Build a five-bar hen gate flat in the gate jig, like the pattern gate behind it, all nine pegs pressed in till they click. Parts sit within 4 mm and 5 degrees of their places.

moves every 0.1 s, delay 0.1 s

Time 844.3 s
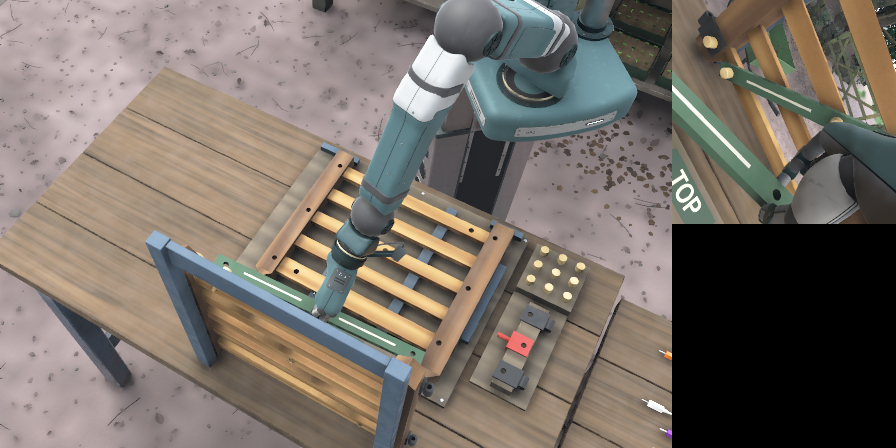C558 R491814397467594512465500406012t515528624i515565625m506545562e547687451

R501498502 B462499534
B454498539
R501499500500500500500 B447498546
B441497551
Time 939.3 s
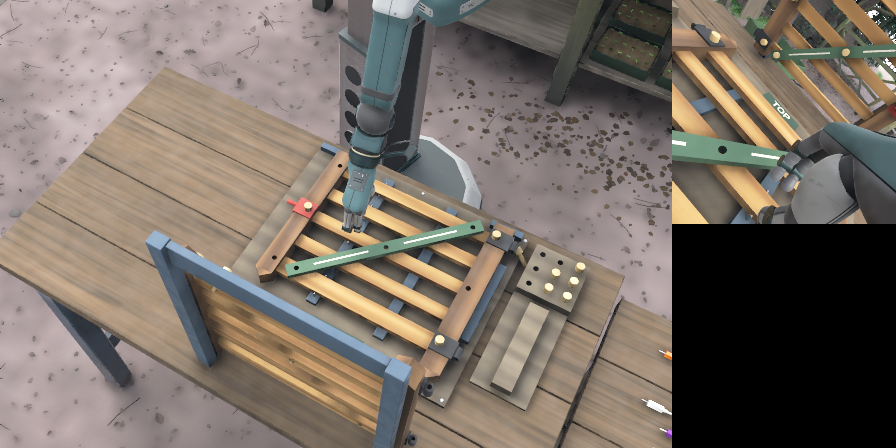C558 R513827455500600501463500407027t515526625i524568626m506568625e534695518

R559501485500488499500
R559501485500488500500
R558502484500488500500
R558502483499488500500
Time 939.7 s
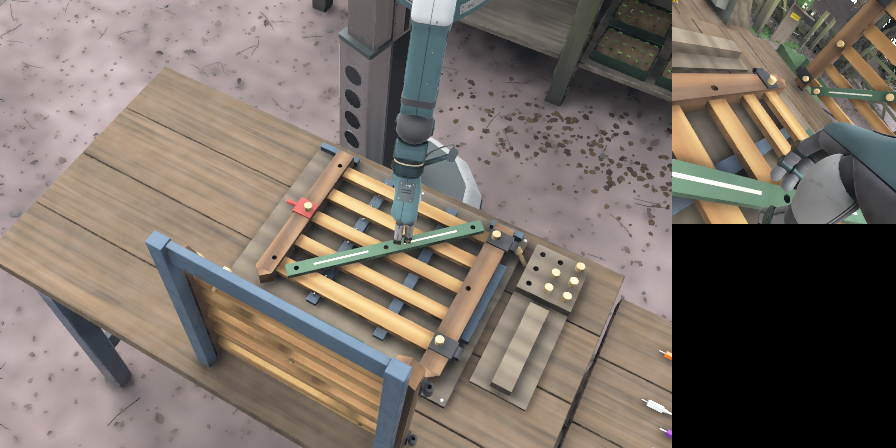C558 R537828449500600501480501402027t515526625i524568626m506568625e547695514

R558501483499489499500
R557501484500489499500
R558501484500489500500
R558501483500489500500
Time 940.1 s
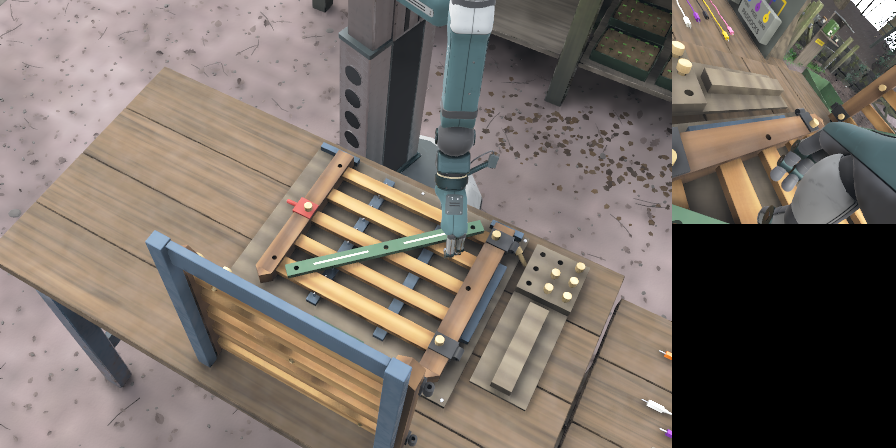C558 R561828442500600500497500400027t515526625i524568626m506568625e560697511

R558501484500490499500
R558501486500490499500
R558500487499490500500
R558501488499490500500
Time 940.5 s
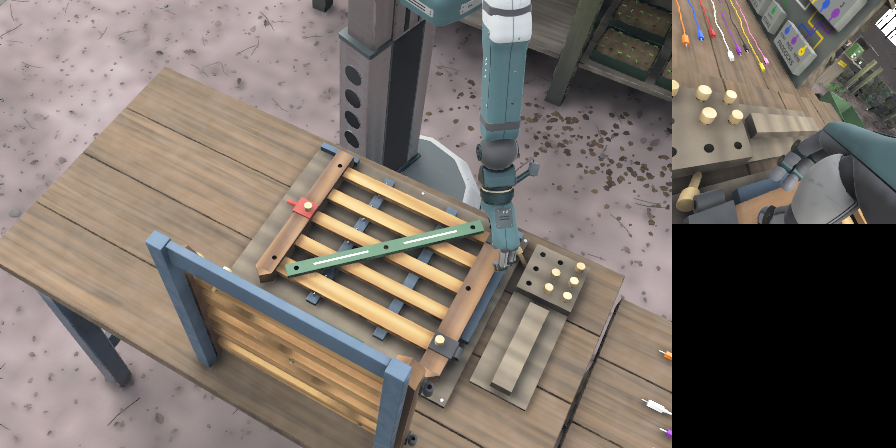C558 R583829435500600501511501401027t515526625i524568626m506568625e572702509

R556503490500491499500
R552507492500492499500
R535514495499495500500
R517520497499497500500
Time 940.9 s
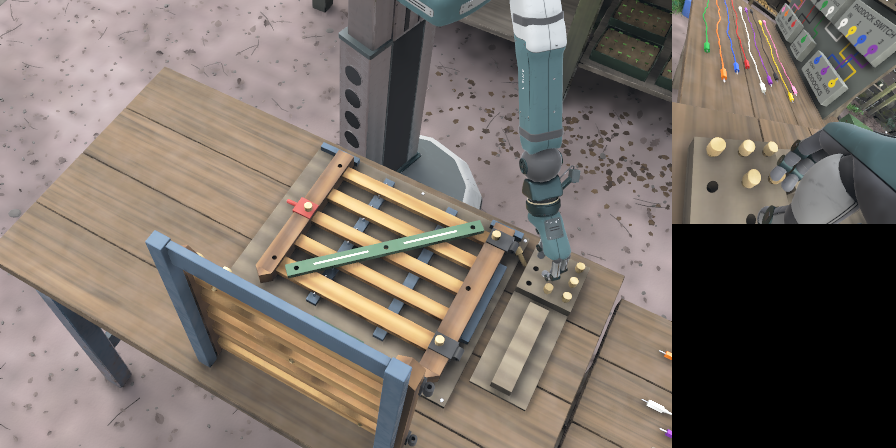C558 R609830430500600501526501404027t515526625i524568626m506568625e583708508

R506514499
hold
hold
R500500501
